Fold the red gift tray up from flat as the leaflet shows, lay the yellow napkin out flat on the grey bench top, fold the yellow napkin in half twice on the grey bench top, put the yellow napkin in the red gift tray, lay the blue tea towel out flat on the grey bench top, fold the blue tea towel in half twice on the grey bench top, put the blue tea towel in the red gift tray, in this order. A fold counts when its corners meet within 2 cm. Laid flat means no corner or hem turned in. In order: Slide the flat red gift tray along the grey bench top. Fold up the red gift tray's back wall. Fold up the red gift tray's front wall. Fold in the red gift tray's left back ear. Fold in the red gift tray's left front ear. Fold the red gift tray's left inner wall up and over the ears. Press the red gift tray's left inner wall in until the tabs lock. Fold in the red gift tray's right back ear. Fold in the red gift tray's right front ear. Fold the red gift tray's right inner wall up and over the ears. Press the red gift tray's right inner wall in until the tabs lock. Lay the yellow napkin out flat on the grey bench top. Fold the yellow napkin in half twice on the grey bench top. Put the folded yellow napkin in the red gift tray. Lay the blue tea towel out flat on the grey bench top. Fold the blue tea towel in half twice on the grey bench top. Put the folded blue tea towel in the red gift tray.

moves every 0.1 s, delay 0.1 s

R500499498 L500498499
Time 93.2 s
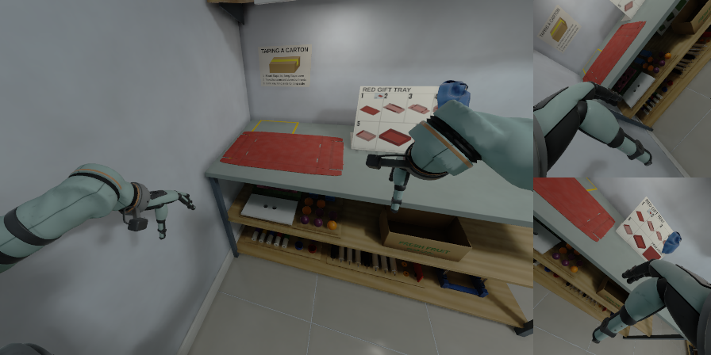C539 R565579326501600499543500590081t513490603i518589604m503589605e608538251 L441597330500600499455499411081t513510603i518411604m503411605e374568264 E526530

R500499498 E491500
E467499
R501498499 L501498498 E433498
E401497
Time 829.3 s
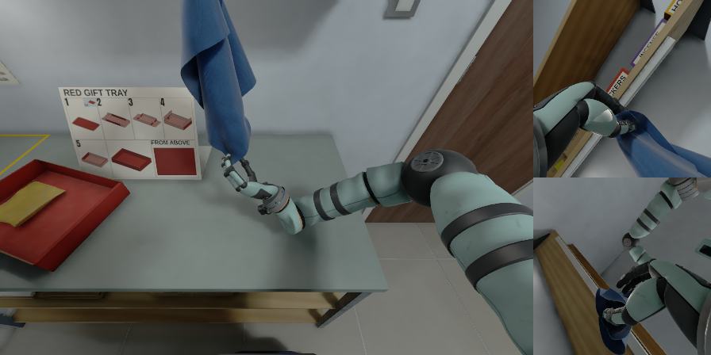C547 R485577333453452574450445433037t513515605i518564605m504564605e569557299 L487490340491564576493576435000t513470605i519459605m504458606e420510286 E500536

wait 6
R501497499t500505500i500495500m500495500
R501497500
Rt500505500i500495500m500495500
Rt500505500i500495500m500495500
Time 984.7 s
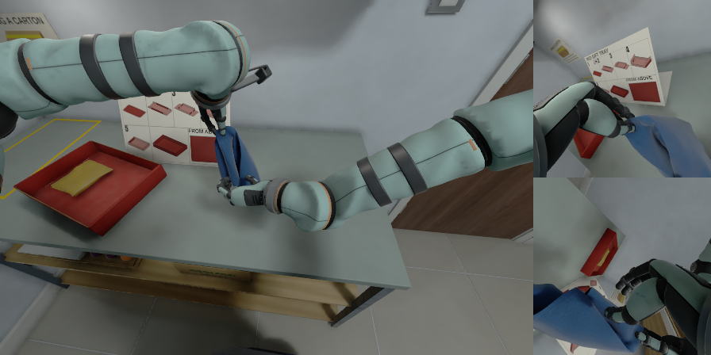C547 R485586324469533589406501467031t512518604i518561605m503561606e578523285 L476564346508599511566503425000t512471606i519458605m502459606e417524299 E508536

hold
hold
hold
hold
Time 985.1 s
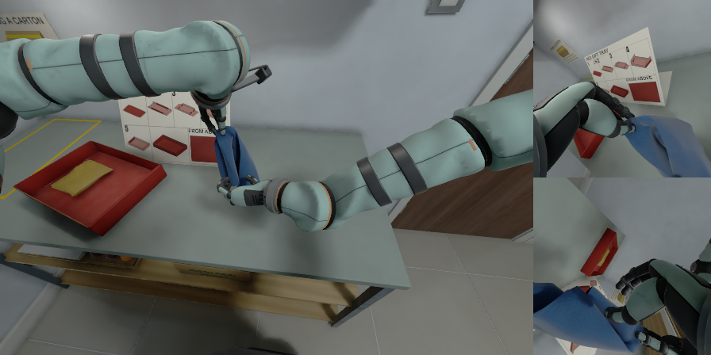C547 R485586324469533589406501467031t512518604i518561605m503561606e578523285 L476564346508599511566503425000t512471606i519458605m502459606e417524299 E508536

hold
hold
R499496501501499500500t501502500m500499500
R497493504501498500500t501507499i500497499m500497499
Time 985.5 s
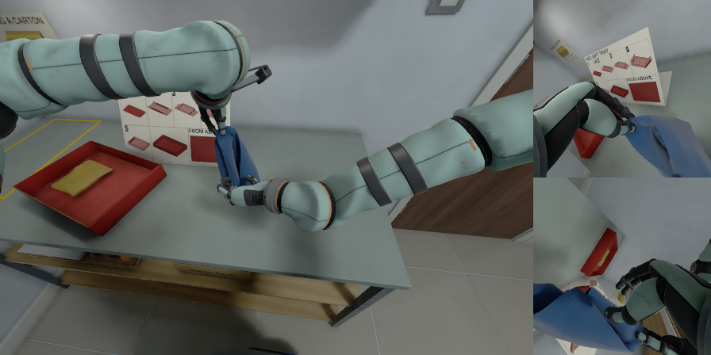C547 R485585325469532589406501467031t512518604i518561605m503561606e578523285 L476564346508599511566503425000t512471606i519458605m502459606e417524299 E508536

R496491505502498501500t500502500i500498500m500497500
R496491504502498501500t500505499i500497500m500498499e499499500
R497491504502498501500t501510498i500494499m500496499
R497492504501498500500t500500501i500501500m500499500
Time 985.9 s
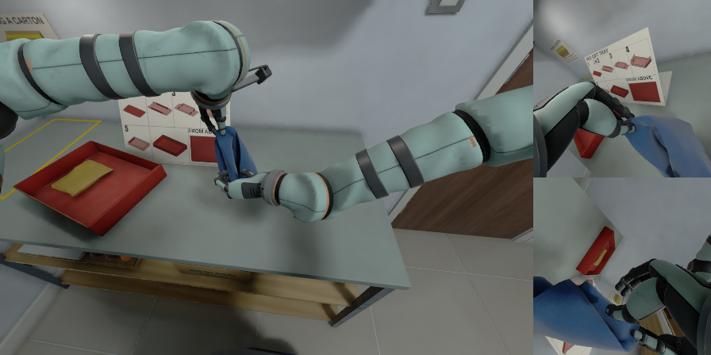C547 R483582327465530589407501464021t513524604i518558605m503558605e578522285 L476564346508599511566503425000t512471606i519458605m502459606e417524299 E508536

R497496505t500496501i500501501m500501501
R498500505i500503501m500502501
R498501504
R498500504
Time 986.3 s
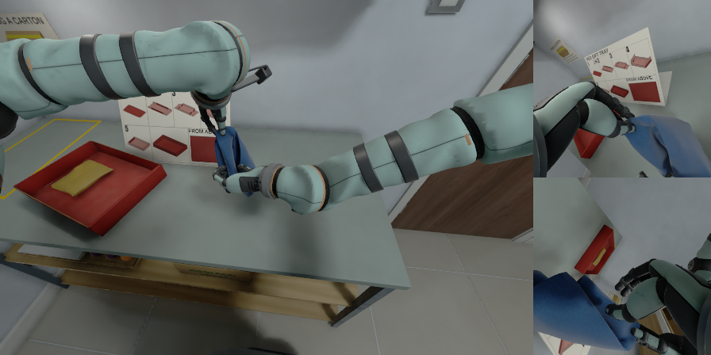C547 R482582330465530589407501463025t513521605i518559605m503559605e577523285 L476564346508599511566503425000t512471606i519458605m502459606e417524299 E508536

R498500505
R498500505
R498501504
R499502504
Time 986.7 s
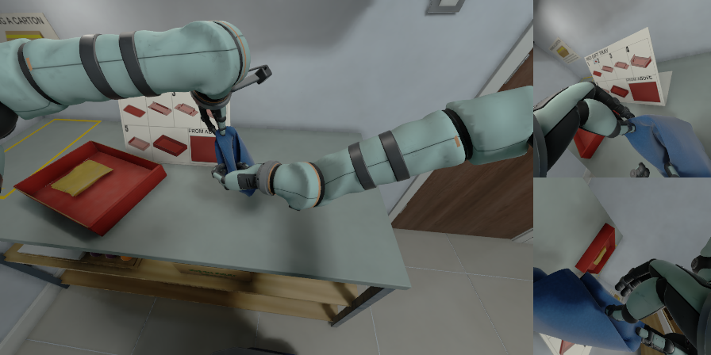C547 R481583333465530589407501463026t513520605i518559605m503559605e576525286 L476564346508599511566503425000t512471606i519458605m502459606e417524299 E508536

R499503502
R500503500
R501504499
R501505498
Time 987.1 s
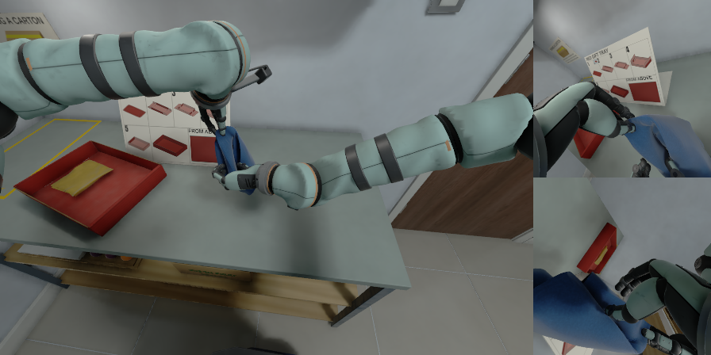C547 R481585334465530589407501463026t513520605i518559605m503559605e576528287 L476564346508599511566503425000t512471606i519458605m502459606e417524299 E508536

R501506498
R501505498
hold
hold
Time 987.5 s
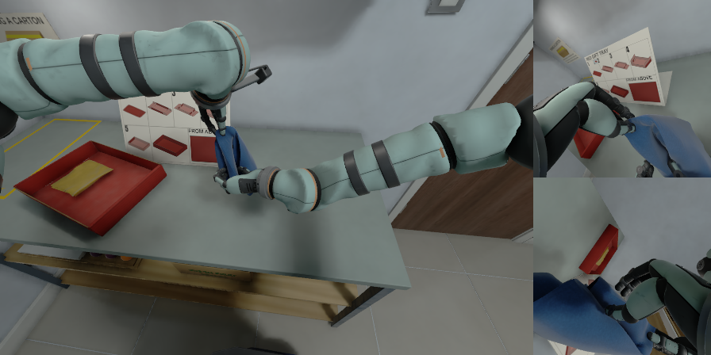C547 R481588333465530589407501463026t513520605i518559605m503559605e576530288 L476564346508599511566503425000t512471606i519458605m502459606e417524299 E508536

hold
R500499499
hold
R500499500
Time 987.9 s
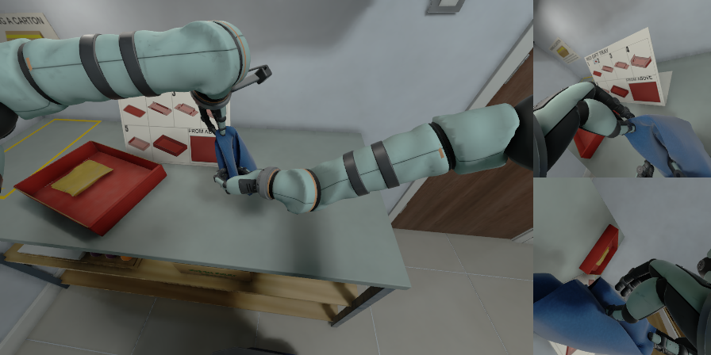C547 R481588334465530589407501463026t513520605i518559605m503559605e576530288 L476564346508599511566503425000t512471606i519458605m502459606e417524299 E508536

R499498501
R499498501
hold
hold
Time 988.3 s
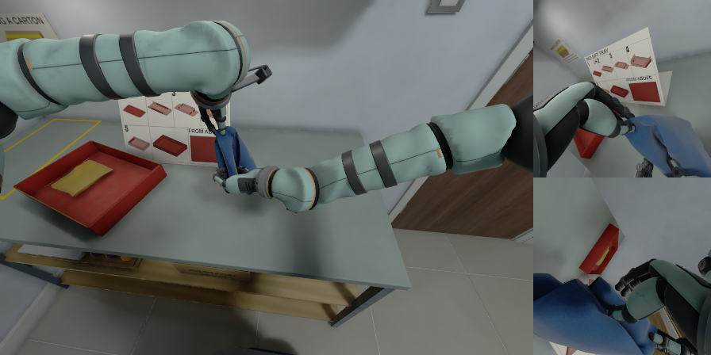C547 R480588334465530589407501463026t513520605i518559605m503559605e576530288 L476564346508599511566503425000t512471606i519458605m502459606e417524299 E508536

hold
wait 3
Rt500504500i500497500m500496500
Rt500506500i500495500m500495500
Ri500495500m500495500
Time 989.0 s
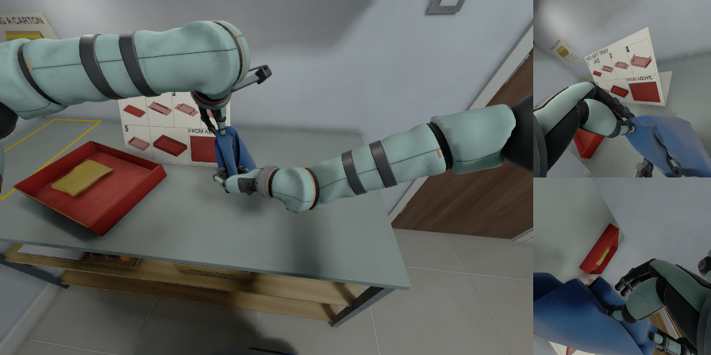C547 R480588334465530589407501463023t513522605i518558605m503557605e576530288 L476564346508599511566503425000t512471606i519458605m502459606e417524299 E508536

Rt500505500i500495500m500494500
Rt500504500i500495500m500495500
Rt500504500i500495500m500494500
Rt500504500i500494500m500494500
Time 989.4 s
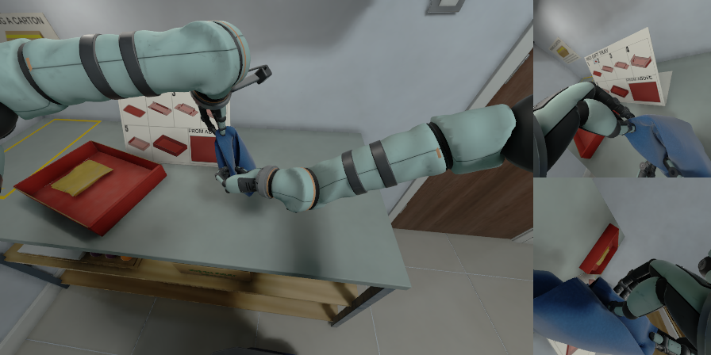C547 R480588334465530589407501463012t513527605i518552605m503551606e576530288 L476564346508599511566503425000t512471606i519458605m502459606e417524299 E508536

Rt500505500i500494500m500494500
Rt500505500i500494500m500494500
Rt500505500i500494500m500494500
Rt500505500i500494499m500494500
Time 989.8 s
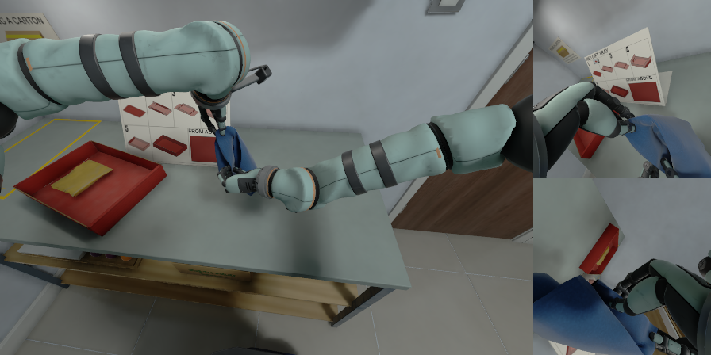C547 R480588334465530589407501463000t513532605i518546606m503544606e576530288 L476564346508599511566503425000t512471606i519458605m502459606e417524299 E508536

Rt500507499i500493498m500495499
Rt500507499i499496499m500497499
Rt501513496i499492497m501495497
Rt502519493i498488495m501492496
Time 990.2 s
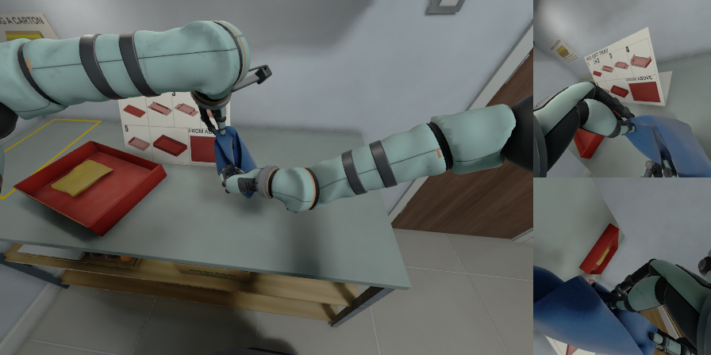C547 R480588334465530589407501463000t512532606i518544606m503541607e576530288 L476564346508599511566503425000t512471606i519458605m502459606e417524299 E508536

Rt502522491i498485494m501491495
hold
hold
Rm500491495
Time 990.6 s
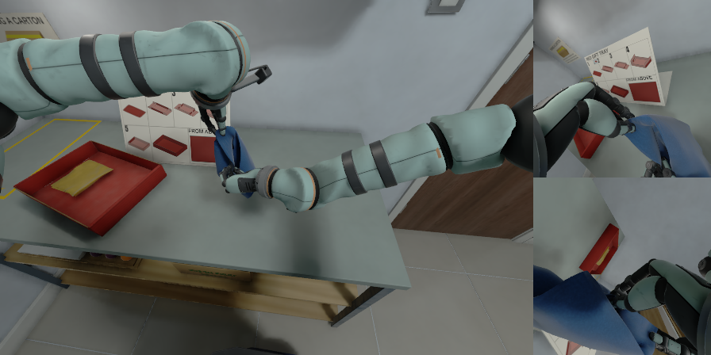C547 R480588334465530589407501463000t513532606i519542606m504541607e576530288 L476564346508599511566503425000t512471606i519458605m502459606e417524299 E508536

hold
hold
hold
hold
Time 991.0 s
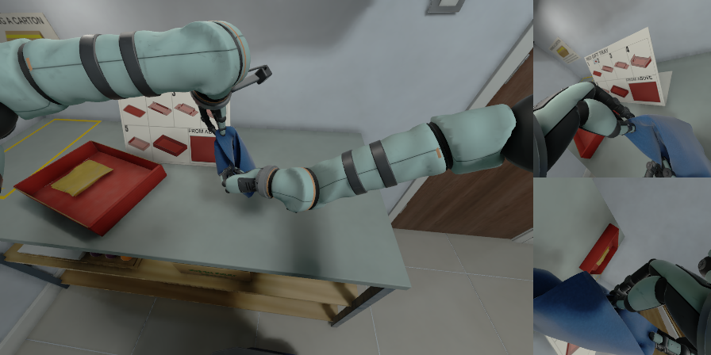C547 R480588334465530589407501463000t513532606i520542605m506541607e576530288 L476564346508599511566503425000t511471606i519458605m502459606e417524299 E508536

hold
hold
hold
R501497499502499498500t502523491i496487494 L499498498500503500500
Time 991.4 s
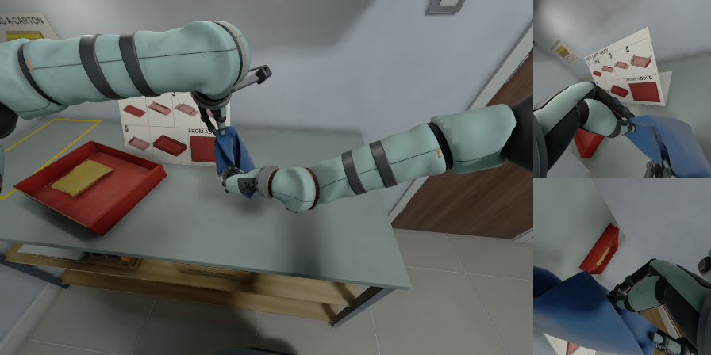C547 R480588334465530589407501463000t513532606i520542605m506541607e576530288 L476564346508599511566503425000t511471606i519458605m502459606e417524299 E508536

R501496498503498495500t502524490i496486494m498490495 L497498497500506499500
R501494497503497492500t502525490e492483497 L495498496499509499500
R501493497504496490500 L494498495499512499500
R502493497505496489500 L494498495499514498500
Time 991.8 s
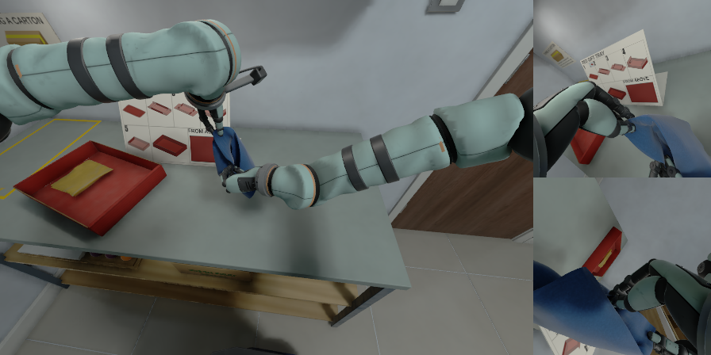C547 R481586334464529589409509460000t513532606i520541605m506541607e574525287 L475564345509599509559502420000t512471606i519458605m502459606e413526298 E508536

R503493497505496488500 L494498495499514498500
R503493496504496488500 L495499495499513499500
R502492497504496488500 L495499495498513499500
R502492497505496488500 L495499495498513498500
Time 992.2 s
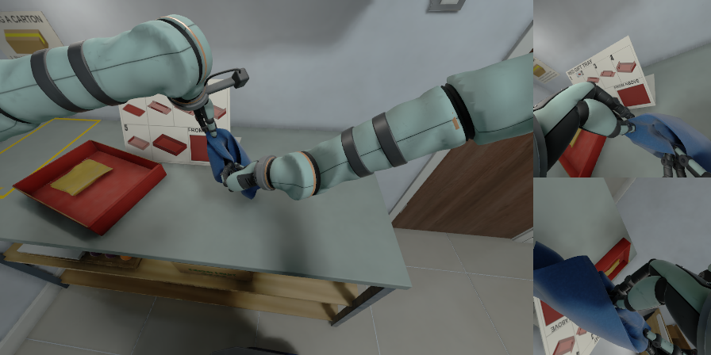C547 R482583333463529588416530455000t513532606i520541605m506541607e568512283 L472563342513599505539499408000t512471606i519458605m502459606e404532294 E508536

R503493497505496488500 L494499495499513498500
R503493497505496488500 L494500495499513499500
R503493498504497489500 L495500496499513499500
R503494498503498491500 L497498496499511499500
